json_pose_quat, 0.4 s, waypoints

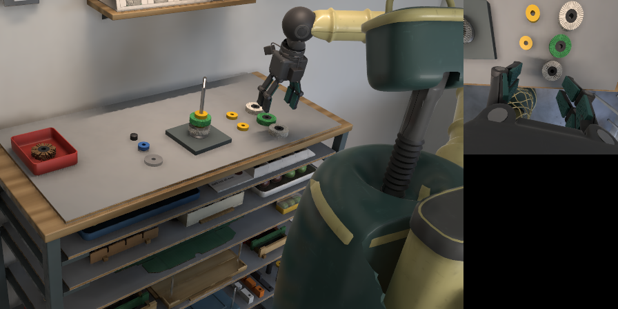R 625 -142 119, 13 1 -99, 0 -100 -1, 76. Camera -475 659 756, 73 -45 -52, -46 -88 12
{"arm": {"position": [0.625, -0.142, 0.119], "rotation": [0.003, -0.998, 0.000, -0.063], "gripper": 0.076}}

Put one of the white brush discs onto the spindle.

{"arm": {"position": [0.637, -0.173, 0.068], "rotation": [-0.001, -1.000, 0.004, -0.002]}}
